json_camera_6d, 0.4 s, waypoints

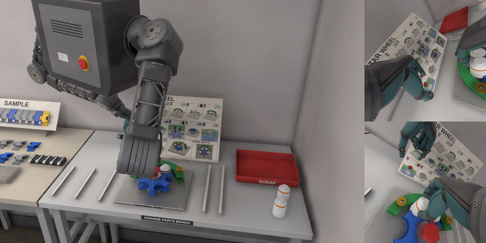R -138 158 1315, 0 87 48, 32 -46 83, 37, tips 15 20 124, 24 71 125, 7 73 125, -10 42 56. L -213 56 1411, 0 88 48, -84 26 -47, 34, tips 15 -13 125, 15 -81 126, 6 -44 74, -10 -40 66. Base. Camera 860, 0 -88 -48
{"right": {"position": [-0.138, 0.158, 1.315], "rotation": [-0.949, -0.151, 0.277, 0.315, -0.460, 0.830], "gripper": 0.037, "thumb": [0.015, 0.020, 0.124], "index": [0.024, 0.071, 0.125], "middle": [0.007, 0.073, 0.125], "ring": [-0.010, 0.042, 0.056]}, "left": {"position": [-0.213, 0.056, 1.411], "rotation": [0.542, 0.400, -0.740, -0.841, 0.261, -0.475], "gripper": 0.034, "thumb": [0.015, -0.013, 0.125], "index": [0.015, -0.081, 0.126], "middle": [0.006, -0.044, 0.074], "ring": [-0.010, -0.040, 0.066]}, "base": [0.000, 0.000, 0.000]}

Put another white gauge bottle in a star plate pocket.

{"right": {"position": [-0.137, 0.186, 1.330], "rotation": [-0.949, -0.152, 0.277, 0.316, -0.461, 0.829], "gripper": 0.036, "thumb": [0.015, 0.019, 0.124], "index": [0.024, 0.072, 0.125], "middle": [0.007, 0.074, 0.125], "ring": [-0.010, 0.042, 0.056]}, "left": {"position": [-0.213, 0.056, 1.411], "rotation": [0.542, 0.399, -0.740, -0.841, 0.261, -0.475], "gripper": 0.034, "thumb": [0.015, -0.013, 0.125], "index": [0.015, -0.081, 0.126], "middle": [0.006, -0.044, 0.074], "ring": [-0.010, -0.040, 0.066]}, "base": [0.000, 0.000, 0.000]}
